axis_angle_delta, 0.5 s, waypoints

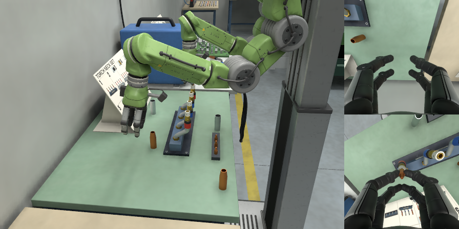R 331 -166 186, -1 0 -100, 38 93 0, 5, tips 18 -10 146, 18 12 146, -18 5 145, -18 -5 145. L 469 305 199, 17 0 -99, 0 100 0, 34, tips 18 25 147, 18 -25 146, -18 -25 146, -18 25 146. Base. Camera 230 1089 652, 13 -88 -45, -99 -13 -3

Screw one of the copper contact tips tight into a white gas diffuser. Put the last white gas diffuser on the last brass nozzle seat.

right position: -0.3 -0.5 -0.1; rotation: -0.01 -0.01 -1.00 21.7; gripper: 0.0; thumb: 0.0 1.8 -0.9; index: 0.1 -2.5 -1.3; middle: 0.0 -2.1 -1.2; ring: 0.0 2.1 -1.2
left position: 0.0 0.0 0.0; thumb: 0.0 0.0 0.0; index: 0.0 0.0 0.0; middle: 0.0 0.1 0.0; ring: 0.0 -0.1 0.0
base: 0.0 0.0 0.0
